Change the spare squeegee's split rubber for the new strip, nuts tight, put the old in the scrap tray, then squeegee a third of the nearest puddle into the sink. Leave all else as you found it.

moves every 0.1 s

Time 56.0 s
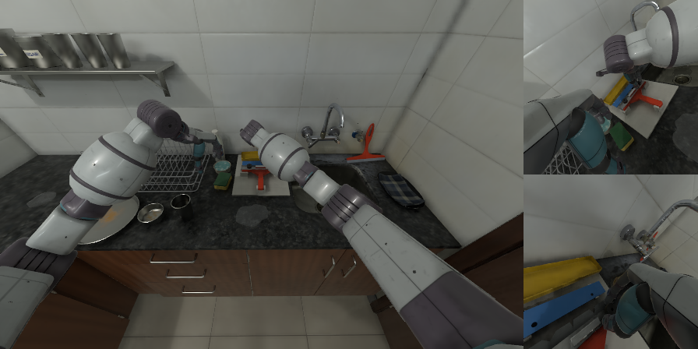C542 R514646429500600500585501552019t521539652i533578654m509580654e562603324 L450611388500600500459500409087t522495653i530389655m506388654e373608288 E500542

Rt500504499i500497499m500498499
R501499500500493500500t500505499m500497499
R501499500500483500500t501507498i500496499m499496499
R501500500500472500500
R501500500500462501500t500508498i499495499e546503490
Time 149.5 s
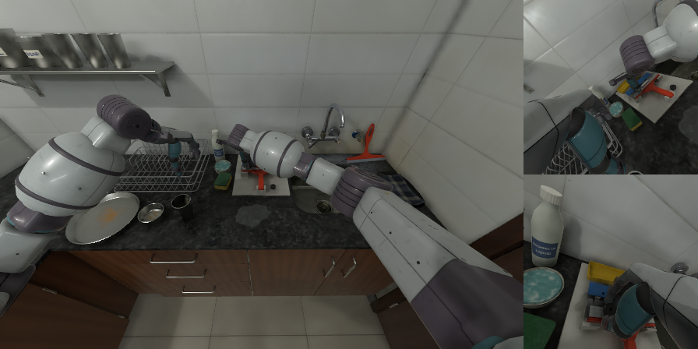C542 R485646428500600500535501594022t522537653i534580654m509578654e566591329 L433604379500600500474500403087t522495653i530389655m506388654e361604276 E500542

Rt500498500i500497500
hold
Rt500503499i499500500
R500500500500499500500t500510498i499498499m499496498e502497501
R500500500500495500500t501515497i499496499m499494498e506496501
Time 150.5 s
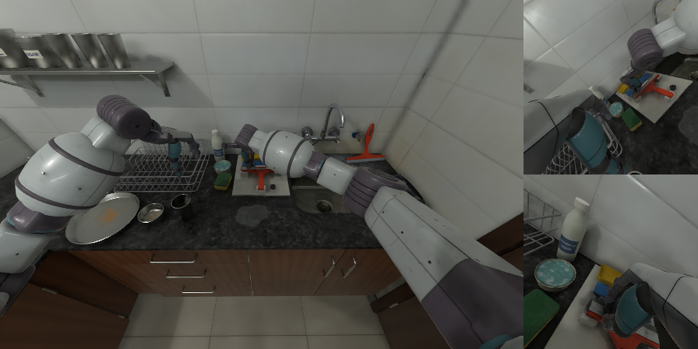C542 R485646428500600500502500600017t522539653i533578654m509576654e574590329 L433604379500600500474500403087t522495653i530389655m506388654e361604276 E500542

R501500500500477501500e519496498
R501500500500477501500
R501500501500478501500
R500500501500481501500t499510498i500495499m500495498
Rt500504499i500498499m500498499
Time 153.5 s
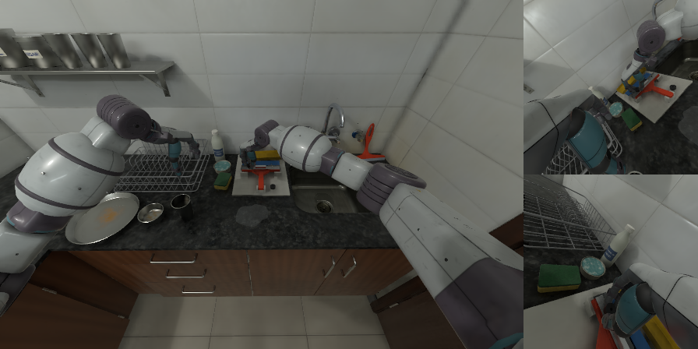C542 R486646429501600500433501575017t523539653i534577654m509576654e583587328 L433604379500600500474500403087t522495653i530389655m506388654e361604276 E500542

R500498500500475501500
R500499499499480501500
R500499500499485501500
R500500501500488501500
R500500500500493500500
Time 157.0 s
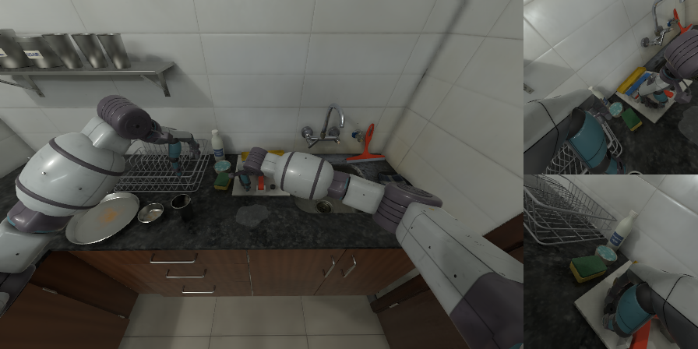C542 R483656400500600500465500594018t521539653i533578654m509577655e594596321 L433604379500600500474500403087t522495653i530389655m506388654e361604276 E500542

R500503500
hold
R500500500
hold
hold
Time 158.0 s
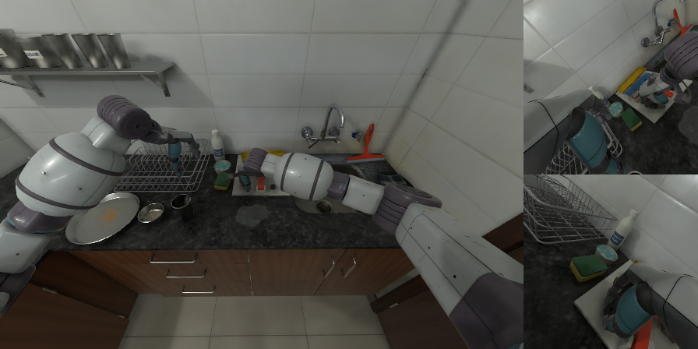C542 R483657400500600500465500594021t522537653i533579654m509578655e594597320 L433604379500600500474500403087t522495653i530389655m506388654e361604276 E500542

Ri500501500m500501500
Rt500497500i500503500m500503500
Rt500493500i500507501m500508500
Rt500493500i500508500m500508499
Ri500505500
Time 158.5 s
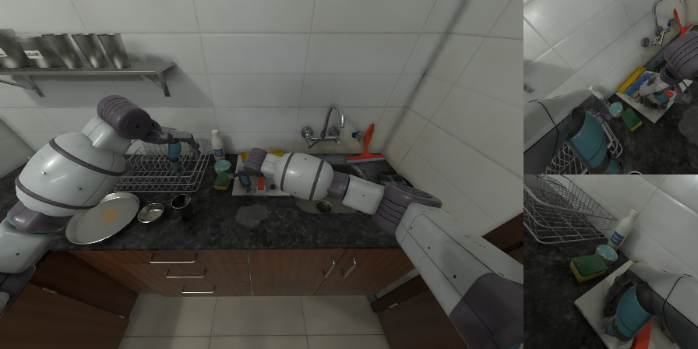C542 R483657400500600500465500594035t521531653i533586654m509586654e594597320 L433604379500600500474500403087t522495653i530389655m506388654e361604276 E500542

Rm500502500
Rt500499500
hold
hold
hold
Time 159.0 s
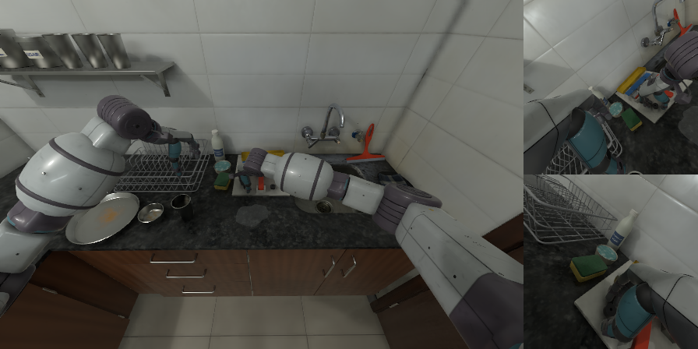C542 R483657400500600500465500594037t521530653i533587654m509587655e594597320 L433604379500600500474500403087t522495653i530389655m506388654e361604276 E500542

R500497500
R500492499
R500481500
R500472501
R504467508500503500500e502483508
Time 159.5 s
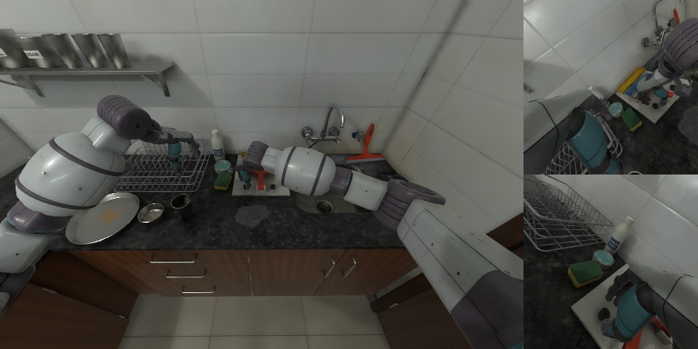C542 R483648401500600500465500594037t521529653i533587654m509587655e594594321 L433604379500600500474500403087t522495653i530389655m506388654e361604276 E500542

R510471516500506500500m500499500e501483508
R519483531500510500500i500499500e498488506
R526495542500513500500t500501500i500500501e493493505
R529501547500515500500t500502500i500501500m500499500e491495505
R529499545500515500500t500501500i500499500e490494506
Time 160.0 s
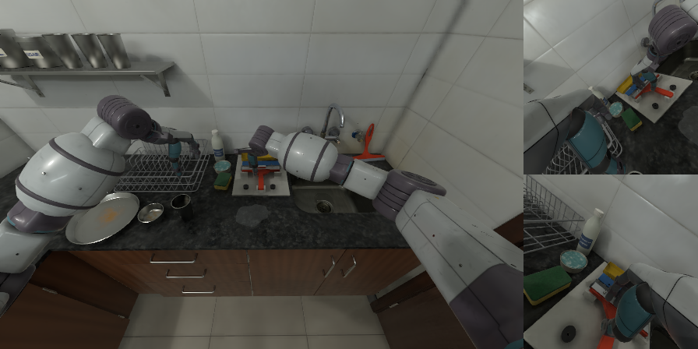C542 R494642419500600499485501599035t521531653i533587655m509586655e592589324 L433604379500600500474500403087t522495653i530389655m506388654e361604276 E500542

R525498538501514499500e490494506
R519499530501511499500
R510501517
R504500507501502500500
hold
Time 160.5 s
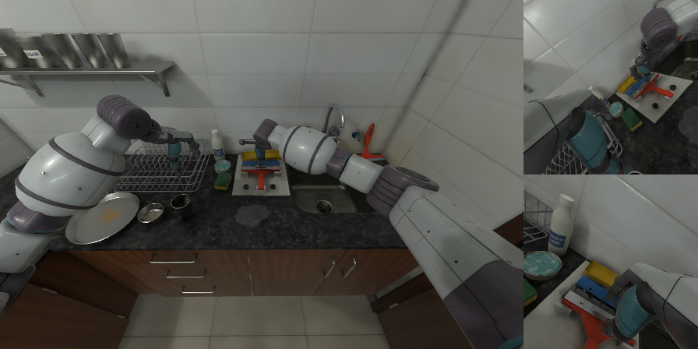C542 R500642429500600499498501600034t521531653i533586654m509585655e589587326 L433604379500600500474500403087t522495653i530389655m506388654e361604276 E500542

hold
R500504500
R499508500
R498512500501500499500
R498512500
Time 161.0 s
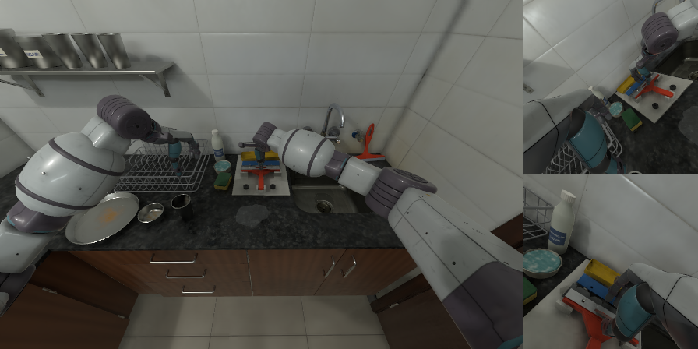C542 R500645429501600501498499600034t521531653i533586654m509585655e588588326 L433604379500600500474500403087t522495653i530389655m506388654e361604276 E500542

R499510500
R500507500
R500504501
R500503501
hold
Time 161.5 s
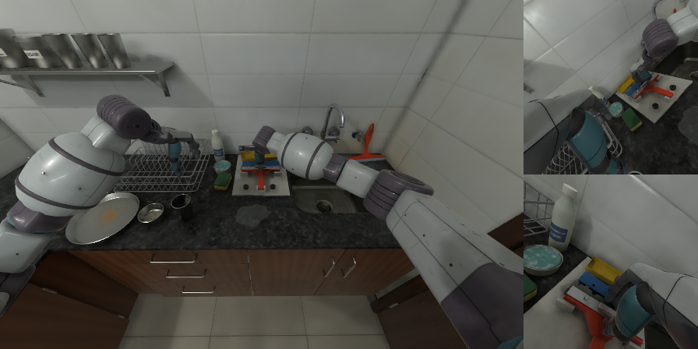C542 R500648429501600501498499600035t521531653i533586654m509585655e587590326 L433604379500600500474500403087t522495653i530389655m506388654e361604276 E500542

R500501500
Rt500503500i500497500m500496500
Rt500504500i500496500m500495500
Rt500504500i500496500m500495500
Rt500505500i500495500m500495500
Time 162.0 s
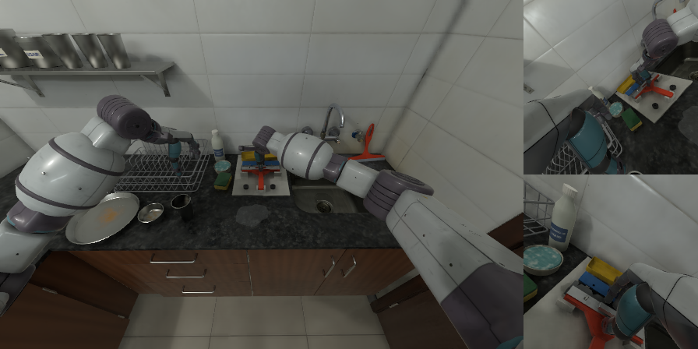C542 R500648429501600501498499600027t521533653i533582654m509580655e587590326 L433604379500600500474500403087t522495653i530389655m506388654e361604276 E500542

Ri500496500m500495500
Rt500504500i500495500m500495500
Rt500505500i500495500m500495500
Rt500505500i500495500m500495500
Rt500505500i500495500m500495500
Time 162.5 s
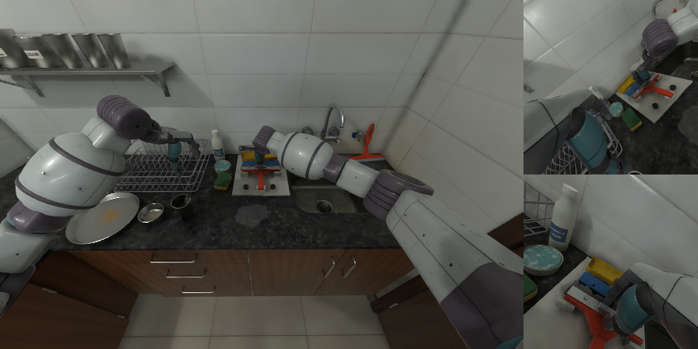C542 R500648429501600501498499600015t521539653i533574655m509573655e587590326 L433604379500600500474500403087t522495653i530389655m506388654e361604276 E500542

Rt500506500i500495500m500499500
Rt500505500i500495500
Rt500506500i500497500
Rt501506498i500497499m500496499
Rt502516494i498492496m500491496
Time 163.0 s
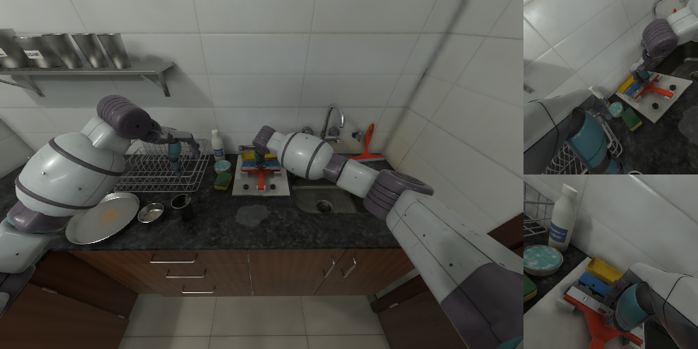C542 R500648429501600501498499600009t521543654i534571655m509572655e587590326 L433604379500600500474500403087t522495653i530389655m506388654e361604276 E500542

Rt503526489i497486494m499486493
Rt503529488i497485494m499485493
Rt503528489
hold
hold
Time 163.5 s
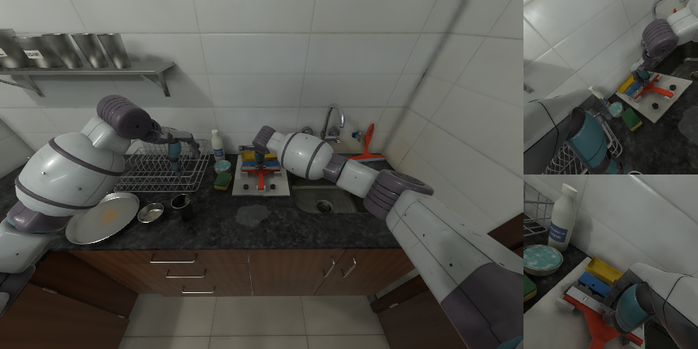C542 R500648429501600501498499600007t522544653i534571654m509572655e587590326 L433604379500600500474500403087t522495653i530389655m506388654e361604276 E500542

hold
R500500500
R500499500
R500498500
R500496500
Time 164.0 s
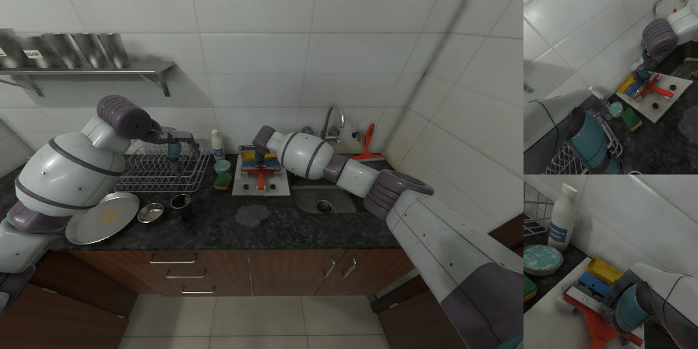C542 R500648429501600501498499600006t522545653i534571654m509572655e587590325 L433604379500600500474500403087t522495653i530389655m506388654e361604276 E500542

R500493501
R500492501
R500491500
R500490500
R500489500e502492502
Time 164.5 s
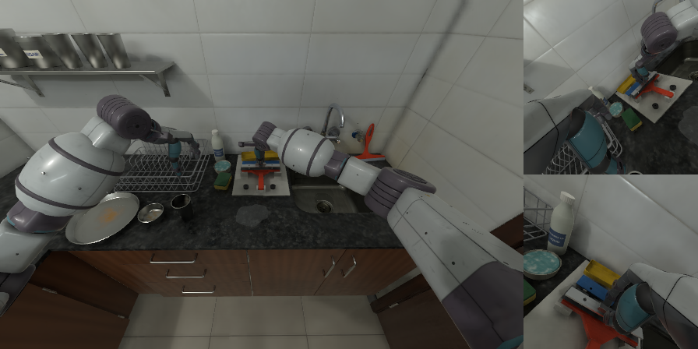C542 R500643430501600501498499600006t521545653i534570654m510572655e588588326 L433604379500600500474500403087t522495653i530389655m506388654e361604276 E500542

R500490500
R500493500m498484492
hold
hold
hold
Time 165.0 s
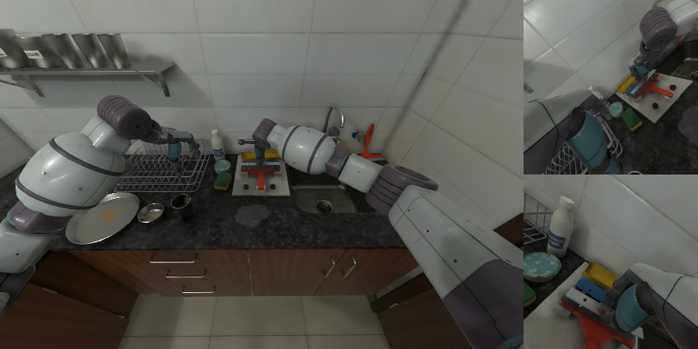C542 R500641430501600501498499600006t521545653i534570654m509572655e588586327 L433604379500600500474500403087t522495653i530389655m506388654e361604276 E500542

R504500498500495500500
R509500496500490500500
R514501494500485501500
R515501492500482501500
R516501491501480501500
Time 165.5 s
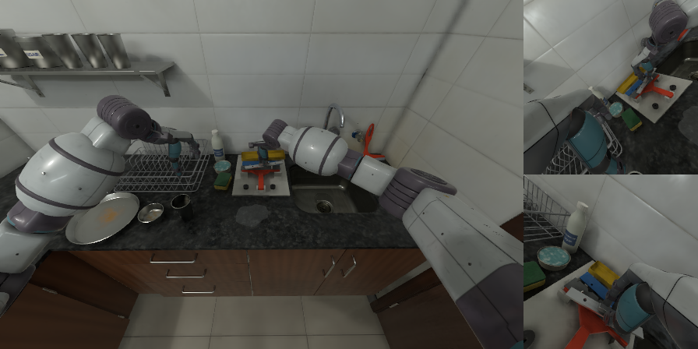C542 R505641427500600501476499597006t521545653i534570654m509572655e596586324 L433604379500600500474500403087t522495653i530389655m506388654e361604276 E500542

R515500491501480501500e527495491
R514499491500480501500
R514498491500480501500
R515499491500480501500
R516501492500480501500t505526490m499484491
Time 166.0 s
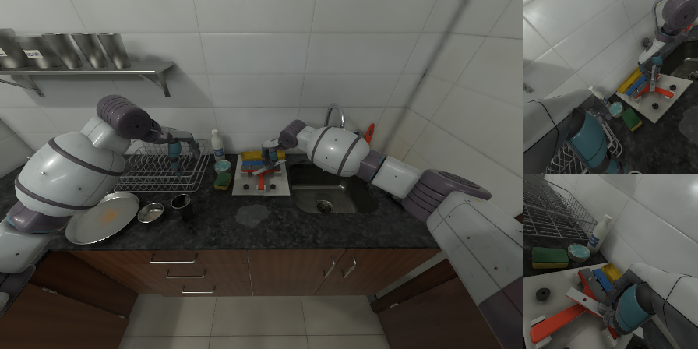C542 R513641422499600503444497583006t521545653i534570654m509572655e608584319 L433604379500600500474500403087t522495653i530389655m506388654e361604276 E500542

R516501492500480501500
R515501492499480501500
R515501492499480501500
R515501492500480501500
R515500492500480501500
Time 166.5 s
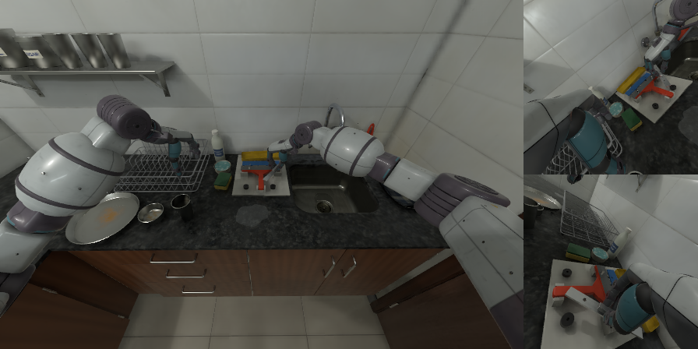C542 R520641418497600503419496558006t522544653i534570654m510572655e614584316 L433604379500600500474500403087t522495653i530389655m506388654e361604276 E500542

R514500492500480500500
R513499492500480500500
R513500491500480500500e500499500
R513500491499480501500e498499501
R513500492499480500500e496500503
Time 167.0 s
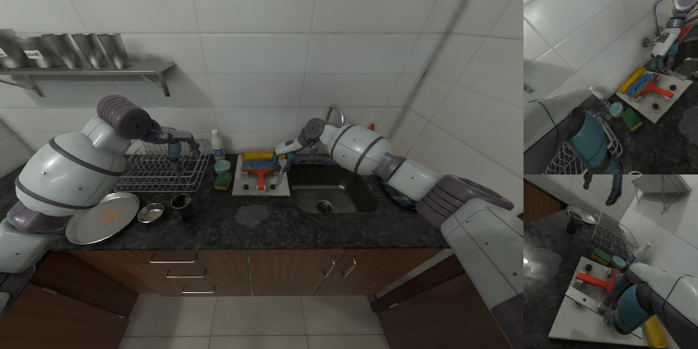C542 R527641414496600503404495526006t522544653i534570654m510572655e615585315 L433604379500600500474500403087t522495653i530389655m506388654e361604276 E500542

R512503493499480500500e492502504
R510506495500481500500e491502505
R508511496500486500500
R507521495499492500500
R505529497
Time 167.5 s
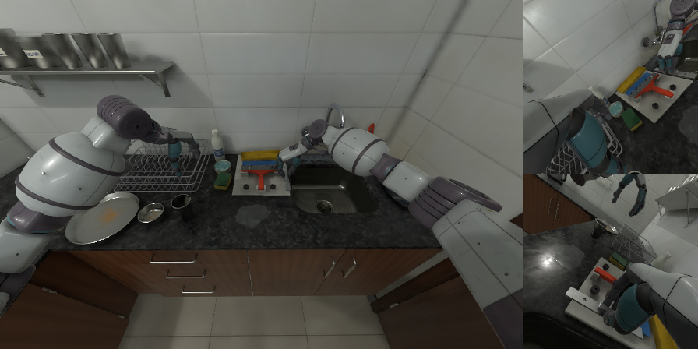C542 R532647411495600502400495503006t522544653i534570654m510572655e612587316 L433604379500600500474500403087t522495653i530389655m506388654e362604276 E500542

R503529500
R500523500
R500514499
R500506500
R500504500
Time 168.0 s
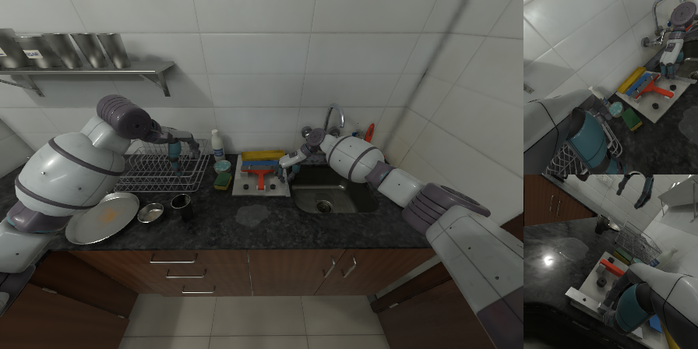C542 R532656411495600501400495503006t522544653i534570654m510572655e610592315 L433604379500600500474500403087t522495653i530389655m506388654e361604276 E500542

Rm497483490
R500501500
hold
hold
Rt502513496i499493498m500492496
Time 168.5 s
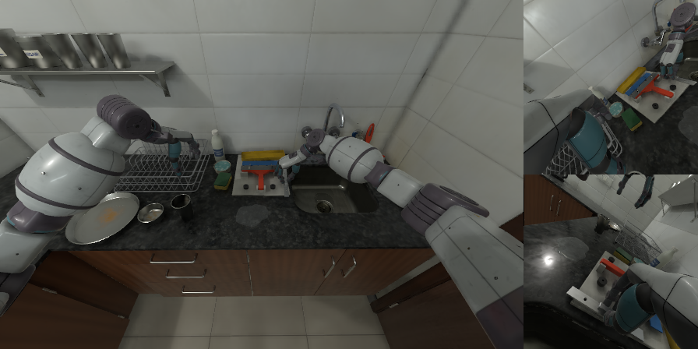C542 R532656411495600501400495503006t521544653i534571654m507571654e610592315 L433604379500600500474500403087t522495653i530389655m506388654e361604276 E500542

Rt500501500i500499500m501500500
Rt500499500i500501500m500501500
Rm500501500
Rt500500499i500501500m500501500
Rt500500499i500501500m500501500
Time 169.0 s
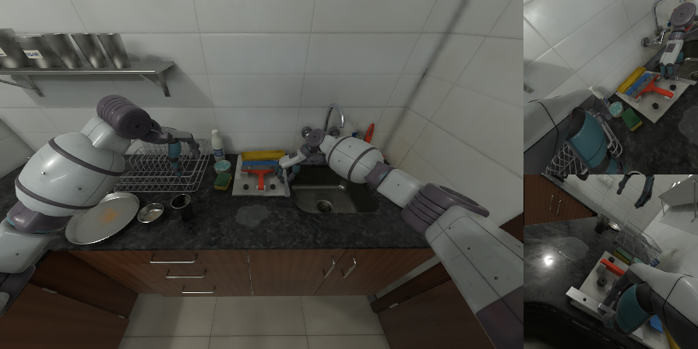C542 R532656411495600501400495503011t521542653i534572655m508573655e610592315 L433604379500600500474500403087t522495653i530389655m506388654e361604276 E500542

Rt500496500i500505500m500505500
Rt500491500i500509499m500508499
Rt500488501i500512500m501511500
Rt500492500
hold
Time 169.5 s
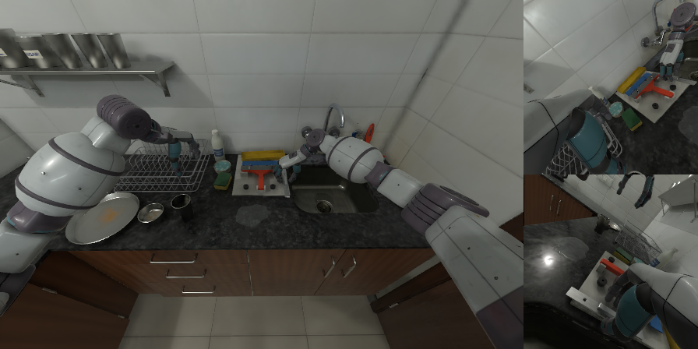C542 R532656411495600502400495503033t521531653i534585655m508585655e610592315 L433604379500600500474500403087t522495653i530389655m506388654e361604276 E500542

Rt500499500
hold
hold
hold
hold
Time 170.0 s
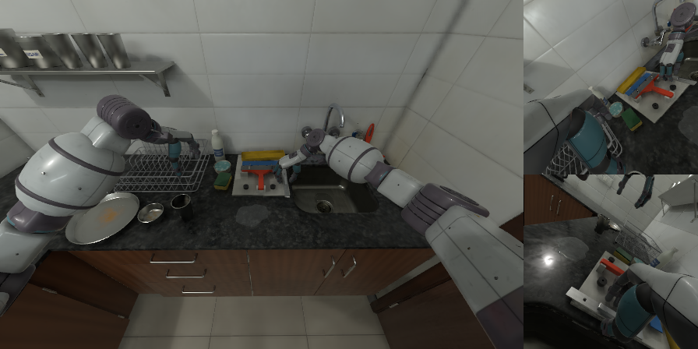C542 R532656411495600502400495503035t521530653i534585655m509585655e610592315 L433604379500600500474500403087t522495653i530389655m506388654e361604276 E500542

R500498500
R500495501
R501486501e504491502
R500475500e507486502
R501467499500502500500t500499500i500501500m501501500 L505503502500502500500i500499500
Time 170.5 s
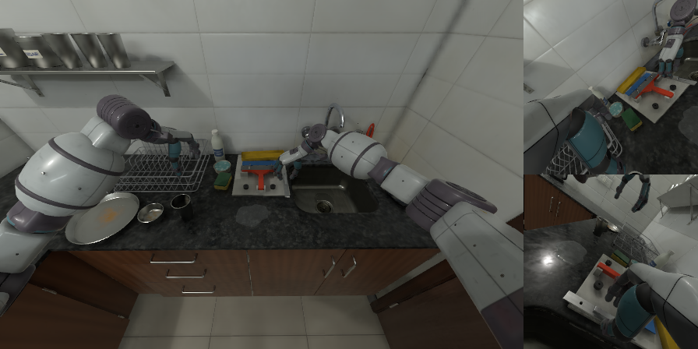C542 R532649412495600502400495503035t521530653i534585655m509585655e611589315 L433604379500600500474500403087t522495653i530389655m506388654e361604276 E500542

R503465497500506500500 L513508506501507501500t500496500i500501500m500502500
R507470496499511500500t500498500i500503500m500503500 L523515511502513502500t500499500i500500499m500501500
R510476495499515500500i500502500 L532519516503517503500t500497500i500504500m500504500
R510483494499518500500t500497500i500503500m500503500 L537521518504519503500t500497500i500504500m500505500
R511486493499519500500e527489484 L538521518504519502500t500498500i500502500m500501500
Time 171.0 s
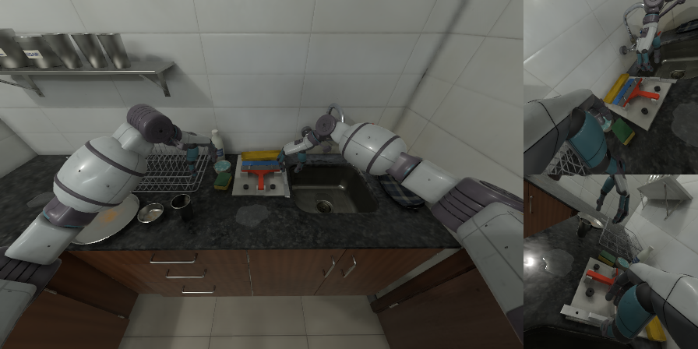C542 R536636409496600502404496527041t521528653i534589655m509589655e622584311 L447613386497600505450502413080t522492653i530392655m506393654e368608282 E500542

R511485493500519500500t501497500i500502500m500502500 L537520517504519502500t500493500i500504500m500501500
R511485493500519499500t501497500i500502500m500503500 L536520517504520502500t500499500i500502500m500502500
R510486493499519499500i500502500 L536521516504520502500t500496500i500505500m500505500
R510485494499519500500t500497500i500503500m500503500 L536522515504519502500t500497500i500504500m500505500
R511483495500519500500 L537521515504519502500t500496500i500505500m500505500
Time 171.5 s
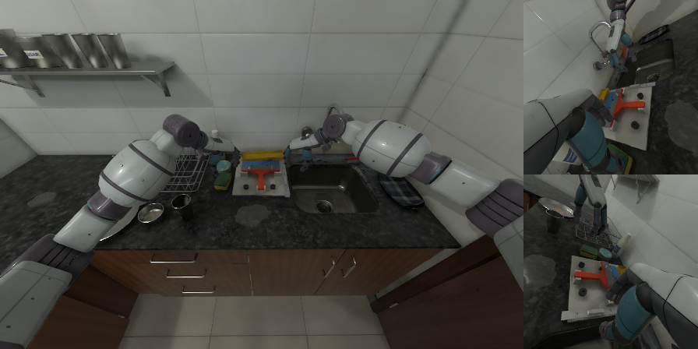C542 R541629406498600501418498558048t521524653i534592655m509593655e633578304 L465623395495599512423504436070t522487653i529397655m506397654e380612291 E500542

R512484496500519500500t500497500i500503499m500503499 L537519515504520503500t500496500i500504500m500504500
R511484496499519500500 L536518515503520503500t500496500i500505500m500505500
R510486495499519500500t500496500i500504500m500503500e512488492 L536520516503519502500
R511487495499519499500t500497500i500502500 L535522517504519502500t500496500i500504500m500505500
R511487494500519499500t500496500i500504500m500503500 L535523518504519502500
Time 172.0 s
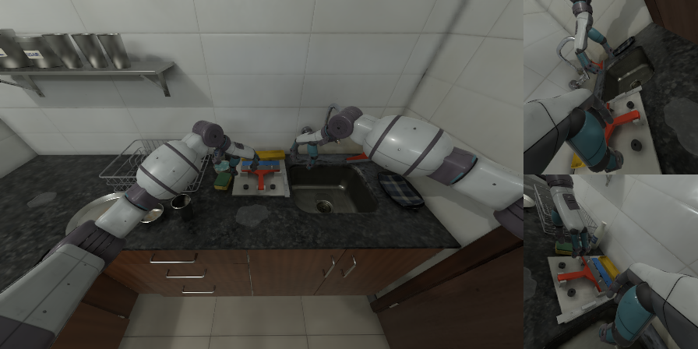C542 R547621404499600500442499582056t521520653i534596654m509596655e640573299 L484634403496598520406503466059t522482653i529403655m506403655e393613301 E500542

R511487494500517499500i500502500 L535521518504520502500t500496500i500504500m500505500
R509489495500514499500t500497500i500503500m500503500 L536521517503520502500t500496500
R506493497499509499500 L533519515503518502500t500496500i500504500m500503500
R503497499 L526516512503514502500t500499500i500501500m500501500
R500499500500501500500 L516510508502509501500t500495499i500505499m500503499
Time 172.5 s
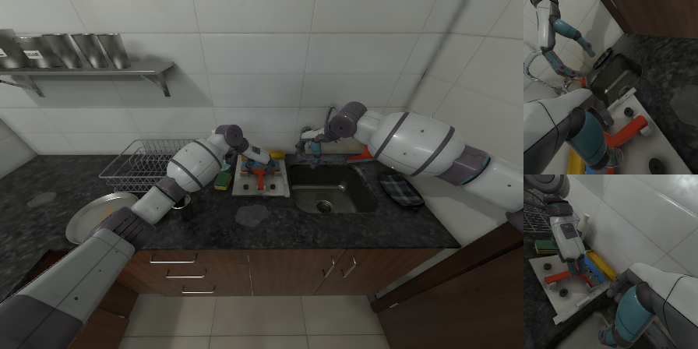C542 R551617402500600500457500591062t521517653i534599654m509599655e642571297 L500643411499597525400500496050t522477653i529408655m506408654e409611311 E500542

L507504503t499500500i501500500m499500500
Lt500495500i500504500m500502500
Lt500501500i500499500m500499500
Li500499500
L500503500m500499500
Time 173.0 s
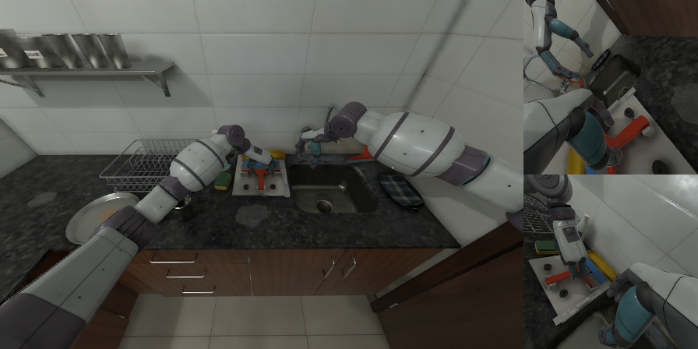C542 R550617402500600500458500591062t521517653i534599654m509599655e643571297 L501644412500597526400500498047t521476653i530409654m506408654e412611312 E500542

L500508500
L500513500501500500500
L500517500
L500516500
L500511500
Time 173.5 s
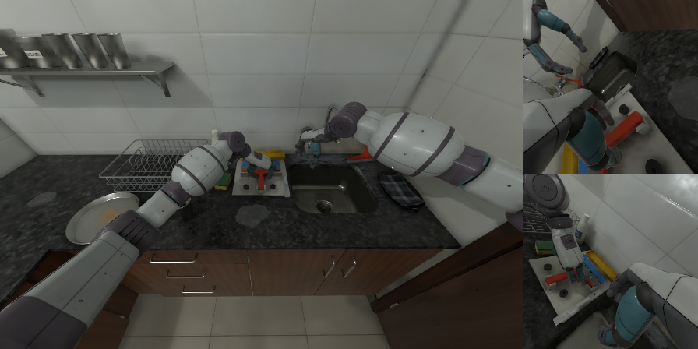C542 R550617402500600500457500591062t521517653i534599654m509599655e643571297 L501651412500597526400500498048t521476653i530408654m506408654e412614310 E500542

L500506500
L500504500
L499503500
L499502500
hold
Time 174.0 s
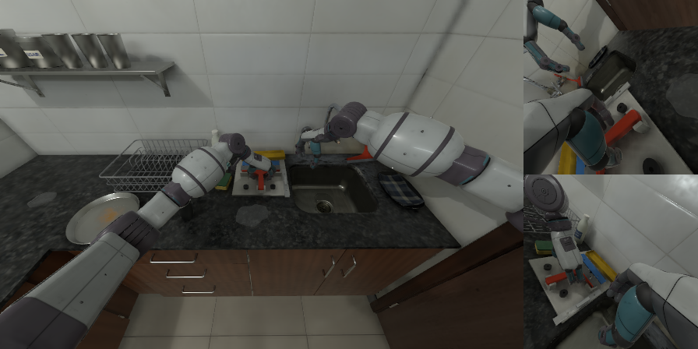C542 R550617402500600500457500591062t521517653i534599654m509599655e643571297 L501652412500596526400500498048t521476653i530408654m506408654e412615310 E500542

Lt500498500i500501500m500501500
Lt500495500i500504500m500504500
hold
Lt500496500i500504500m500504500
Lt500497500i500504500m500504500
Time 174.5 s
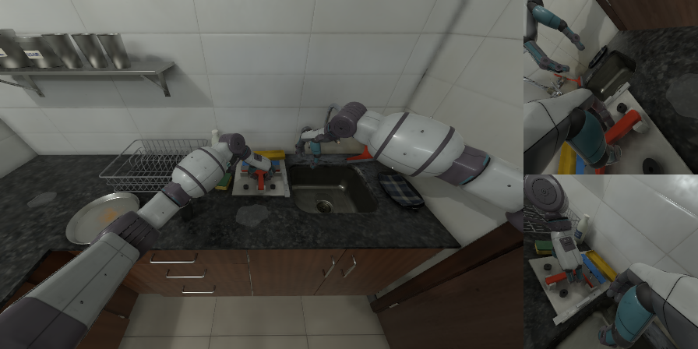C542 R550617402500600500458500591062t521517653i534599654m509599655e643571297 L501652412500596526400500498039t522471653i530413654m506412654e412615310 E500542

Lt500497500i500504500m500504500
Lt500497500i500504500m500504500
Lt500497500i500504500m500504500
Lt500497500i500504500m500504500
Lt500496500i500504500m500504500
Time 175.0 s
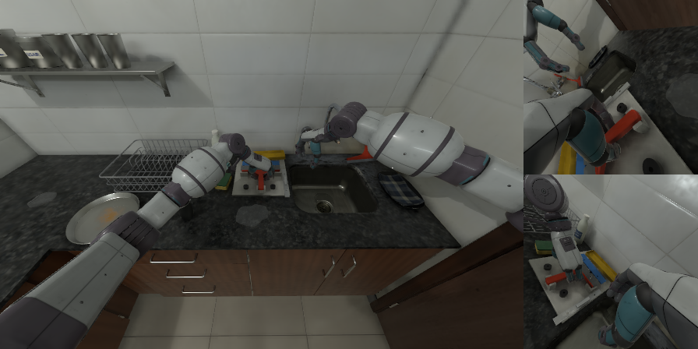C542 R550617402500600500457500591062t521517653i534599654m509599655e643571297 L501652412500596526400500498028t522467653i530419654m506419654e412615310 E500542

Li500504500m500504500
Lt499496500i500504500m500504500
Lt499496500i500499500m500504500
Lt500501500m500505500
L500500500t501486496i500510497m500504498
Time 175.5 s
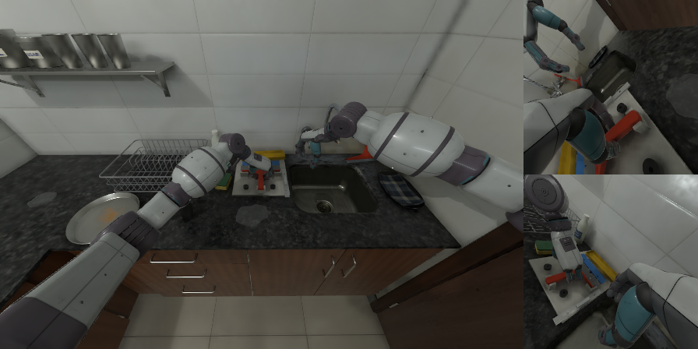C542 R550617402500600500457500591062t521517653i534599654m509599655e643571297 L501652412500596526400500498023t521465653i530420654m506423655e412615310 E500542

Lt503470489i500521493m500509495
L500500500500500501500t505458482i499528489m500513493
hold
Lm501514494
Lm501514494
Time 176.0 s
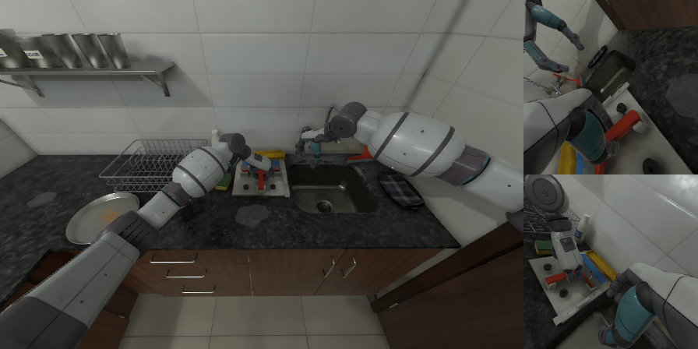C542 R550617402500600500457500591062t521517653i534599654m509599655e643571297 L501652411499596526400500498018t520461652i527423654m506423654e412614310 E500542

Li502527489
hold
hold
L499498500
L499496501
